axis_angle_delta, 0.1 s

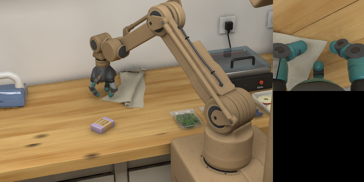R 316 -601 39, 0 0 -100, 55 -83 0, 45, tips 0 -33 119, 28 16 119, -28 16 120. Camera 590 1119 885, -21 -87 -44, -97 25 -4

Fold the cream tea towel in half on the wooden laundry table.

position: -0.3 -0.1 -1.5; gripper: 4.8; thumb: 0.0 -0.1 0.0; index: 0.2 0.1 0.0; middle: -0.1 0.1 0.0
